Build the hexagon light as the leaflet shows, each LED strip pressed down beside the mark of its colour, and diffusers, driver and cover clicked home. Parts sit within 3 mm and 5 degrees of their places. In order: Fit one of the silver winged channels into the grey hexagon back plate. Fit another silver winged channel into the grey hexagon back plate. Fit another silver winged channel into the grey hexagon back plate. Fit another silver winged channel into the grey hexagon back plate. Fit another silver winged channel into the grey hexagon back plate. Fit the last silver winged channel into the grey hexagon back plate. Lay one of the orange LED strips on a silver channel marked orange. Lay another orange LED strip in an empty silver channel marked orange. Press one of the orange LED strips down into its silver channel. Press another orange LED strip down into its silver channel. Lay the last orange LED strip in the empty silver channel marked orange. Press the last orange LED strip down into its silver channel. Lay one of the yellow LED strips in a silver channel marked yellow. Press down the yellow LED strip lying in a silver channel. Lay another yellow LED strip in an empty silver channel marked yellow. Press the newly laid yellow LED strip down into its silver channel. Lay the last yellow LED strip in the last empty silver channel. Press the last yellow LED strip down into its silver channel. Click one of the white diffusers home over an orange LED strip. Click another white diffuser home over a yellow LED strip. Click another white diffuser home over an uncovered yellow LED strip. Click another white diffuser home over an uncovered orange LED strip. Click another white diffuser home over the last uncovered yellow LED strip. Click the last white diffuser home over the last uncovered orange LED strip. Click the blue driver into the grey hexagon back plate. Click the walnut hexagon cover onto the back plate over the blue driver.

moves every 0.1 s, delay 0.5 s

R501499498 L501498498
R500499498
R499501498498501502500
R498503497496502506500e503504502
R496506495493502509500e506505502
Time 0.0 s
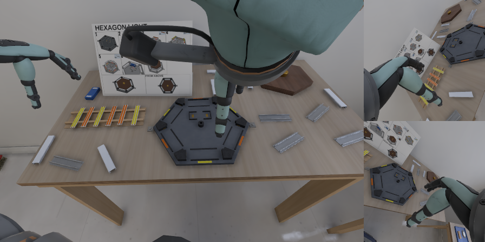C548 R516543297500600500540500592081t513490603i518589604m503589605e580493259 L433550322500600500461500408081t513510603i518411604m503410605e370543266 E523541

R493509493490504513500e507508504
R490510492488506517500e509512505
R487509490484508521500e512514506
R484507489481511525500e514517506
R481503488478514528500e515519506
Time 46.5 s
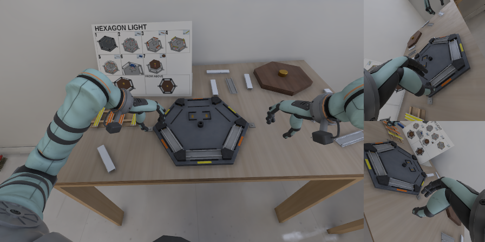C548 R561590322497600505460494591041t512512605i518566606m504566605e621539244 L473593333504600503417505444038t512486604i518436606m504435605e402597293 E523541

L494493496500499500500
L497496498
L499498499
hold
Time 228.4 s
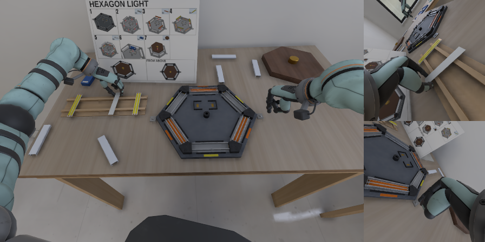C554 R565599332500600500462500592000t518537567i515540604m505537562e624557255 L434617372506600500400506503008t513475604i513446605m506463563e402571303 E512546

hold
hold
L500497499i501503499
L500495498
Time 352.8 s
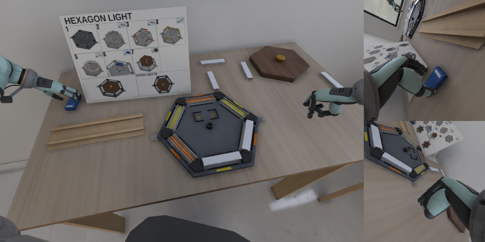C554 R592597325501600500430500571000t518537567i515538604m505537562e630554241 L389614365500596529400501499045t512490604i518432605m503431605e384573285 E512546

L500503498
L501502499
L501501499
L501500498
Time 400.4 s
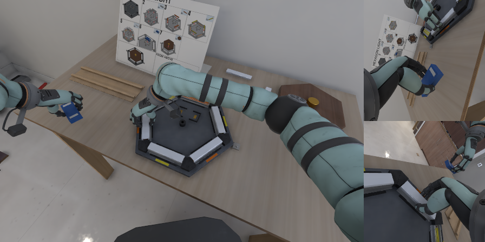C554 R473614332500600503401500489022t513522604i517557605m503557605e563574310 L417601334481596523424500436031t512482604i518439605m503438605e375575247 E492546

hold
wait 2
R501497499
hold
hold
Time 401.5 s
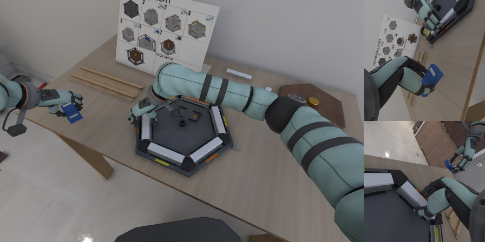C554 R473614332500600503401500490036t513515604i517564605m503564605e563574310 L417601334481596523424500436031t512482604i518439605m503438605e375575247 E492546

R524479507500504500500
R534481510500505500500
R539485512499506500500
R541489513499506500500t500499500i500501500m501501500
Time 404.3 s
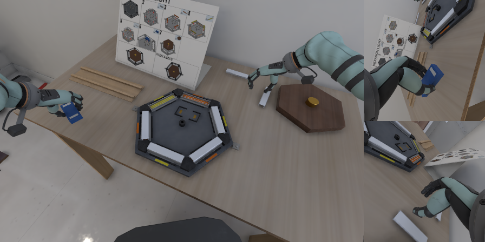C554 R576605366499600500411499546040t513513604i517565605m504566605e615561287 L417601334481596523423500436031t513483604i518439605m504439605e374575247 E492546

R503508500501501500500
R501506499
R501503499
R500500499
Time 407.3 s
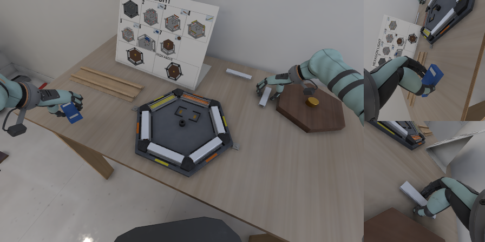C554 R588619370499600501415499552036t513515604i517563606m504564605e612568288 L417601334481596523424500436031t512483604i518439605m503439605e374575247 E492546

Rt500507498i500494498m500498499
hold
hold
R500498499
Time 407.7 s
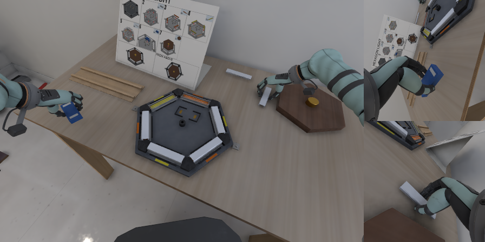C554 R588618371499600501415499552023t513521605i517558606m504557605e612568289 L417601334481596523424500436031t512483604i518439605m503439605e375575247 E492546

R501497499
R501495499t501506499
R500494499
R499495498
hold
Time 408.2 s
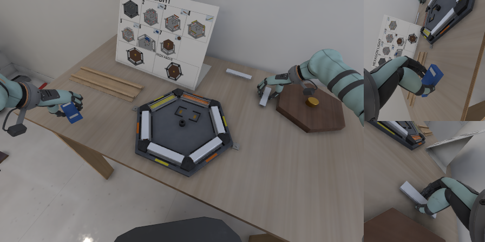C554 R588619370499600501415499552021t513523604i517556605m504557605e612568288 L417601334481596523424500436031t512483604i518439605m503439605e375575247 E492546

hold
hold
R499494499
R498490499
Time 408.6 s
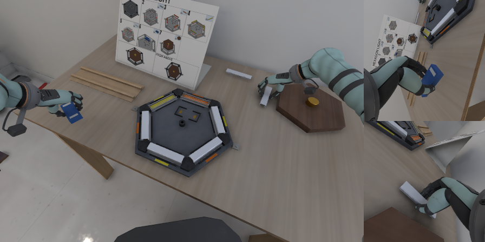C554 R588618370500600500415499552021t513523604i518555605m504557605e612567288 L417601334481596523424500436031t512483604i518439605m503439605e374575247 E492546

R494485498500501500500
R488480498500502500500
R477479496500503500500
R467481494500504500500
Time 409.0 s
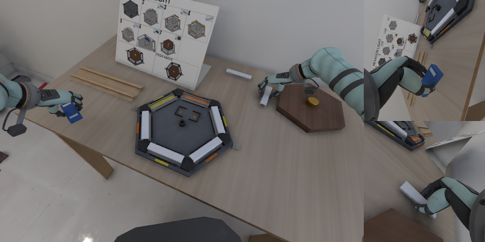C554 R588617370500600500415499552021t513523604i518556605m504557605e612567288 L417601334481596523424500436031t512483604i518439605m503439605e374575247 E492546

R462485495500505500500e500491503
R460488496500505500500
R459491496501504500500
R458493495501505500500
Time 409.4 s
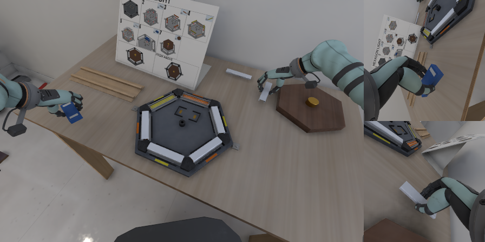C554 R584610370500600501416500554021t513523604i518556605m504556605e613564288 L417601334481596523424500436031t512483604i518439605m503439605e374575247 E492546

R458495493500505500500
R458497493500504500500
R458498494501505500500
R458498494501505500500
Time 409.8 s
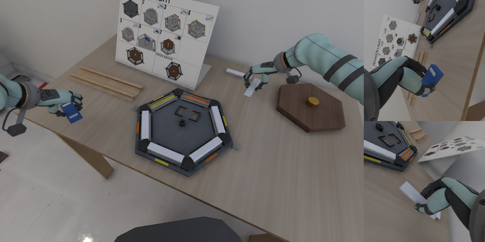C554 R567604368501600501420500560021t513523604i518556605m504556605e614560288 L417600334481596523424500436031t512483604i518439605m503439605e375575247 E492546

R459499494500505500500
R459499495500505500500
R459500495501505500500
R459501494501505499500
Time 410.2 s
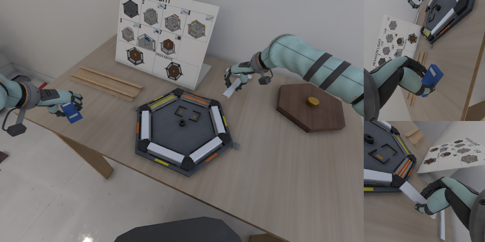C554 R548604366502600501425500566021t513523604i518556605m504556605e610560293 L417600334481596523424500436031t512483604i518439605m503439605e375575247 E492546

R459500494501505499500
R459500495501505500500
R460500494500505500500
R460501493500504500500
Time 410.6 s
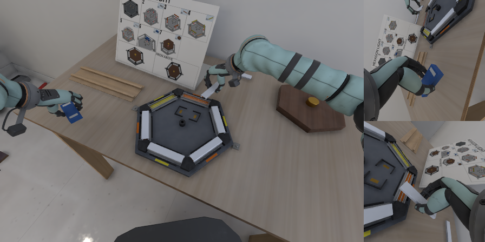C554 R529604365502600501430501572021t513523604i518556605m504556605e602561299 L417600334481596523424500436031t512483604i518439605m503439605e375575247 E492546

R461502494501504500500
R464502495501504500500
R470503496501504500500
R476504496501503500500
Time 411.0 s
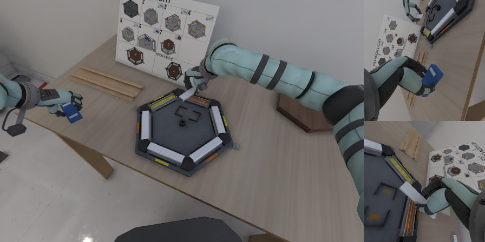C554 R511605363504600502436501577021t513523604i518556605m504556605e590563306 L417600334481596523424500436031t512483604i518439605m503439605e375575247 E492546

R483504496501502500500
R488504497
R493504498500501500500
R497504499
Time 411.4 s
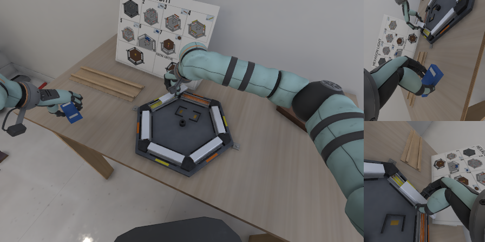C554 R494606361504600502441501581021t513523604i518556605m504556605e575564311 L417600334481596523424500436031t512483604i518439605m503439605e375575247 E492546

R499502499
R501500499
hold
hold
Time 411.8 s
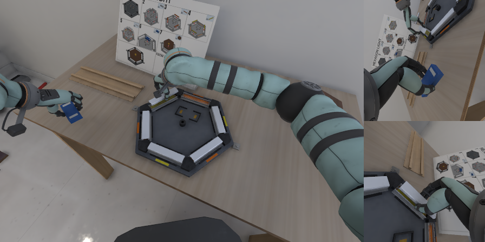C554 R486609360505600502444501583021t513523604i518556605m504556605e567566312 L417600334481596523424500436031t512483604i518439605m503439605e375575247 E492546

hold
hold
hold
R502499499
hold
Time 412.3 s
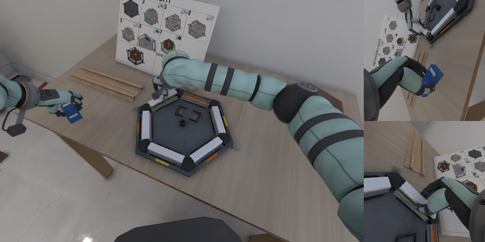C554 R485610360505600502444501583021t513523604i518556605m504556605e566567312 L417600334481596523424500436031t512483604i518439605m503439605e375575247 E492546

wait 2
R501498499501500500500
hold
R501499499502500500500
R501500499
R501501499501500500500
R501501499
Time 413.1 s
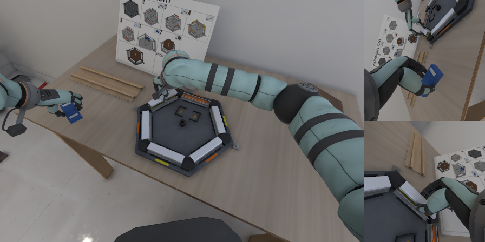C554 R486611360505600502444501583021t513523604i518556605m504556605e566567312 L417600334481596523424500436031t512483604i518439605m503439605e375575247 E492546

R501501498
R500500498
hold
hold
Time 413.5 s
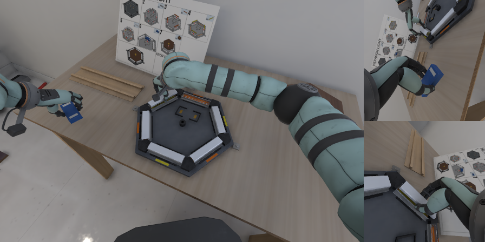C554 R486611360505600504444499583021t513523604i518556605m504556605e566567311 L417600334481596523424500436031t512483604i518439605m503439605e375575247 E492546

R501499498
R501500498499500501500
R501500499499500502500
R502500500499500502500
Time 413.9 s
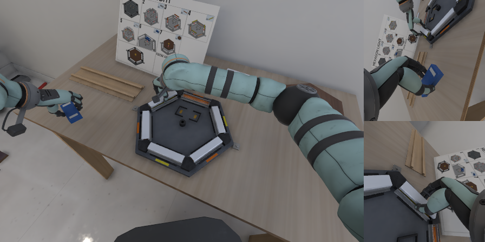C554 R485612360505600505444499583021t513523604i518556605m504556605e566568311 L417600334481596523424500436031t512483604i518439605m503439605e375575247 E492546

R502500499499500502500
hold
R501499499499500501500
R501499500499500502500
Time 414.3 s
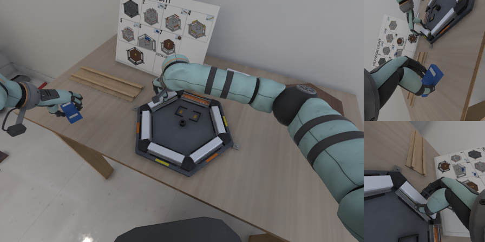C554 R485612360504600504444499583021t513523604i518556605m504556605e566568311 L417600334481596523424500436031t512483604i518439605m503439605e375575247 E492546

R501499500
R502500499
hold
R501500499
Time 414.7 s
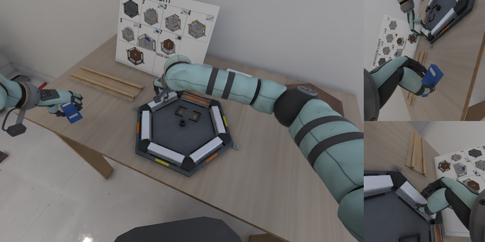C554 R485613360502600502444499583021t513523604i518556605m504556605e567569311 L417600334481596523423500436031t512483604i518439605m503439605e375575247 E492546

hold
Ri500497500m500498499
hold
hold
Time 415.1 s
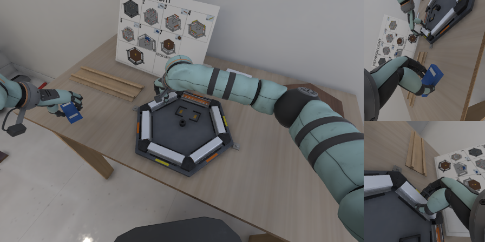C554 R486613360501600502444499583021t513523604i518555605m504556605e567569311 L417600334481596523424500436031t512483604i518439605m503439605e375575247 E492546

R501500499t501511497i500493498m500496498
Rt502517495i499489497m500494498
R501501499t502518494i499489496
R501502499i499488496m500494498
hold
R502502499i500489497
hold
R502503499
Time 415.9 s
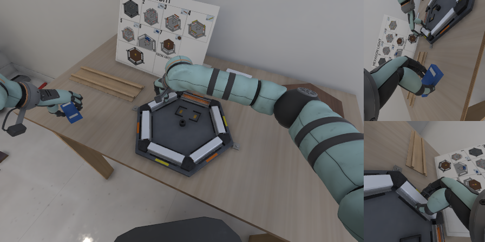C554 R485614360501600502444499583019t513524604i517555605m504556604e567570311 L417600334481596523424500436031t512483604i518439605m503439605e375575247 E492546

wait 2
R501501499t502513497i500491498m500495499
R501500499t501504499i500497499m500498499
R501499499t500499500i500501500m500501500
Rt500499500
R501499499t500499500i500502500m500502500
Rt500498500i500502500m500503500
R502498499t500494500i500507500m500506500
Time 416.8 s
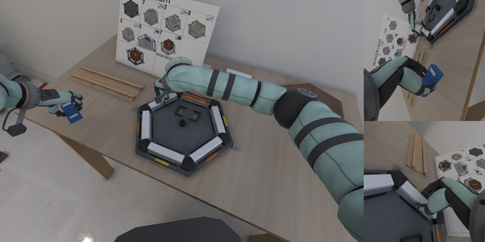C554 R485614360500600502444499583019t513524604i517555605m504556604e567570311 L417601334481596523424500436031t512483604i518439605m503439605e375575247 E492546

Rt500493500i500509500
Rm500504501
Ri500502500
R501498499
R501494499
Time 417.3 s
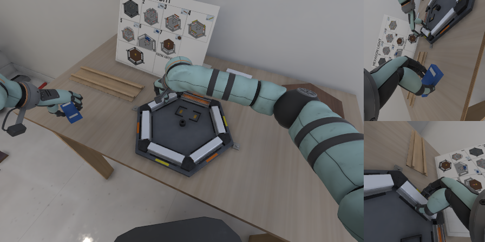C554 R485614360501600502444499583024t513521604i517557605m504558604e567570311 L417600334481596523424500436031t512483604i518439605m503439605e375575247 E492546

R501490499
R504483498500501500500
R510477498500503500500m500501500
R521475497500506500500
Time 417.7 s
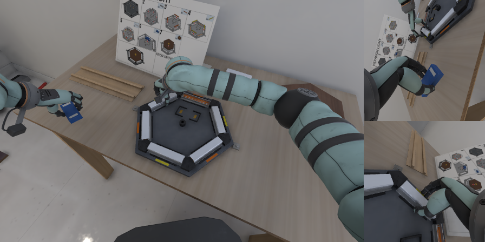C554 R486614360501600502444499583037t512515604i517565605m504564605e567570310 L417600334481596523424500436031t512483604i518439605m503439605e375575247 E492546

R531475496500509500500t500499501i500501500
R538480494499510501500
R544486493499512500500
R545490493499513500500
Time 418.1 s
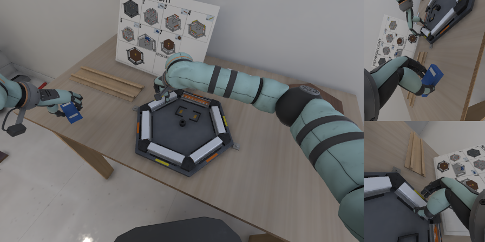C554 R486610360501600502445499583037t512515604i517564605m504564605e568568311 L417600334481596523424500436031t512483604i518439605m503439605e375575247 E492546

R545493494499513500500t500499500m500501500 Lt500486497m501504499
R545496495499513500500e531489487
R545496498500513500500i500501500
R546496502500514499500
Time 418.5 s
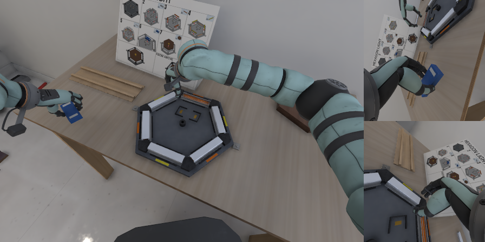C554 R498600358500600502455498589039t512514605i517565605m504565605e579563310 L417600334481596523423500436031t512483604i518439605m503439605e375575247 E492546

R545496507499514499500m500501500
R542497513499514500500
R540499519500515500500
R536500524500515500500
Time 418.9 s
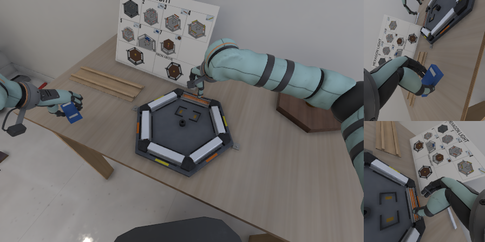C554 R518598355499600501474499597040t512513605i517565605m504566605e594559305 L417601334481596523423500436031t512483604i518439605m503438605e375575247 E492546

R532501528500514500500t500499500i500501500
R527502533500512500500
R523502536501512499500
R521502538501512499500
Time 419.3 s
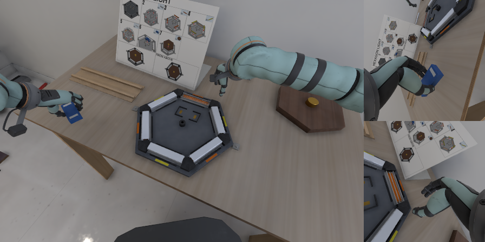C554 R537597359500600501495499600041t512513605i517566605m504566605e604555299 L417601334481596523423500436031t511483604i518439605m503438605e375575247 E492546

R520503539501511500500
R518506538501510500500 Lt502487497
R517509538501510499500
R515512535501509499500
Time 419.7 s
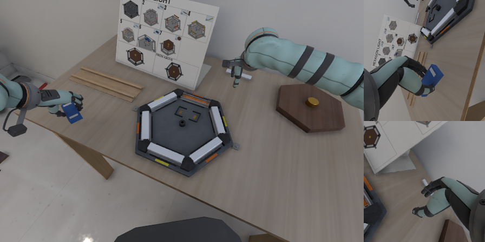C554 R552598372499600500517500599042t512512605i517566605m504567605e605555298 L417601334481596523424500436031t511483604i518439605m503438605e375575247 E492546

R512514531502508499500
R508516523502506499500
R505517515502504499500
R503516508
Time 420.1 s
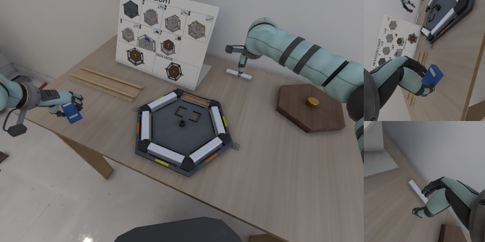C554 R561600389499600500534501594042t512512605i517567605m504567605e595557304 L417601334481596523424500436031t511483604i518439605m503438605e375575247 E492546

R502513503501501499500
R501509500
R500506498
R499503497
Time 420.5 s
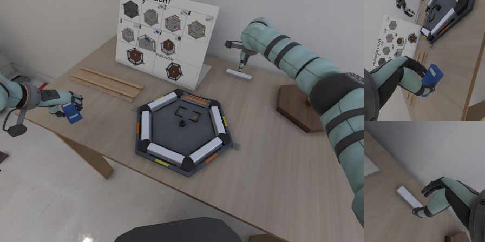C554 R567607403499600500545501589042t512512605i517567605m504567605e580559311 L417601334481596523424500436031t512483604i518439605m503438605e375575247 E492546

hold
R500499498
hold
hold
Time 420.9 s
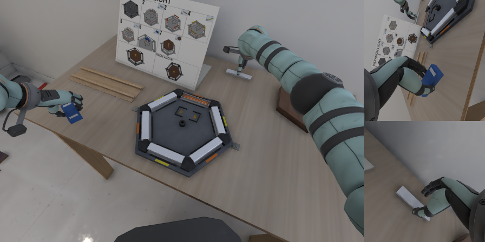C554 R568614406500600500547500588042t512512605i517567605m504567605e572561312 L417601334481596523424500436031t512483604i518439605m503438605e375575247 E492546

hold
hold
hold
R500498495 Lt502486497
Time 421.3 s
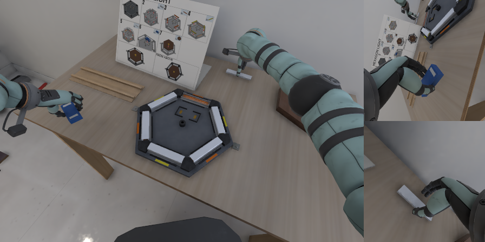C554 R568615406500600501547499588042t512512605i517567605m504567605e572561312 L417601334481596523424500436031t512483604i518439605m503438605e375575247 E492546

hold
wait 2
R500499498t500502500i500499500m500499500
R500501497t501507499i500496500m500498500
R501503497t500502500i500498500
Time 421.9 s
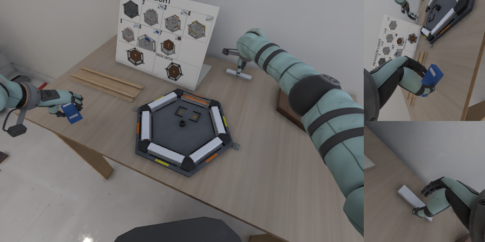C554 R568615406501600501547499588042t512512605i517567605m504567605e573562312 L417601334481596523424500436031t512483604i518439605m503438605e375575247 E492546

R502504497500501500500t500505499i500497499m500498499
R501503497t500499500i500499500m500498500
R500501497m500499500
R501500497
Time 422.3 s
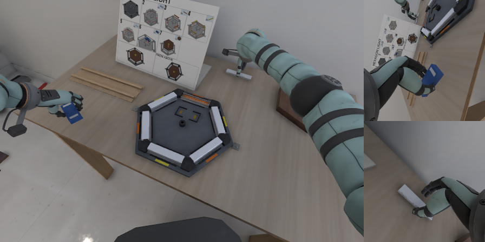C554 R568615406500600501547499588041t512513605i517566605m504566605e573562312 L417601334481596523424500436031t512483604i518439605m503438605e375575247 E492546

R501500497
hold
R500499498
R500500498
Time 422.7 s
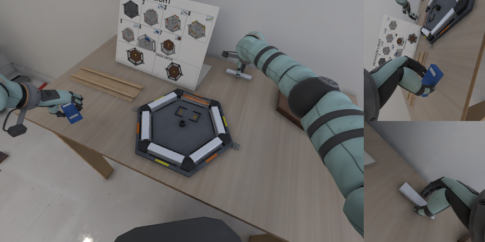C554 R568618405500600500548499588035t513516604i517563605m504564605e572563312 L417601334481596523424500436031t512483604i518439605m503438605e375575247 E492546

hold
hold
hold
Rt500505500i500494500m500494500
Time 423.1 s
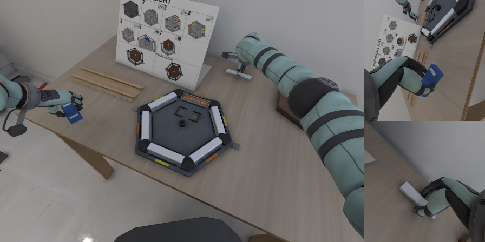C554 R568618405500600500548499588036t513515604i517563605m504564605e572563312 L417601334481596523424500436031t512483604i518439605m503438605e375575247 E492546

R501499497t500511500i500489500m500489500
Rt500503500i500498500m500499500
Rt500507499i500496499m500498499
Rt500507498i500496499m500499499
hold
Rm500497500
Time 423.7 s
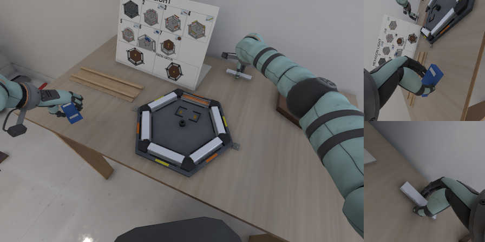C554 R568619405500600500548499588034t513516604i517563605m504563605e572563312 L417601334481596523424500436031t512483604i518439605m503438605e375575247 E492546

R500497498
R500493498t501505499
R499486496i500496499
R498480493
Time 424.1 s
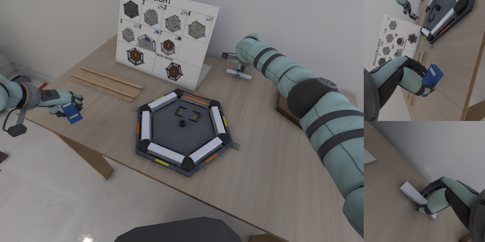C554 R568619405500600500548499588022t513523604i517557605m504558605e572563312 L417601334481596523424500436031t512483604i518439605m503438605e375575247 E492546

R495475487
R491472480e527491494
R488474473
R485480467
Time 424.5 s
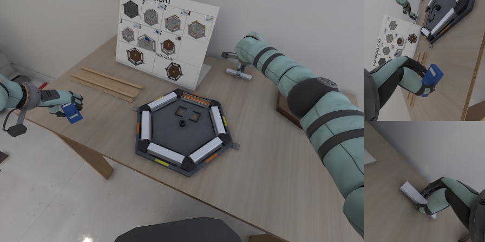C554 R568618405500600500548499588021t513523604i518556605m504557605e572563312 L417601334481596523424500436031t512483604i518439605m503438605e375575247 E492546

R484485463
R482490462
R481494462
R481495462
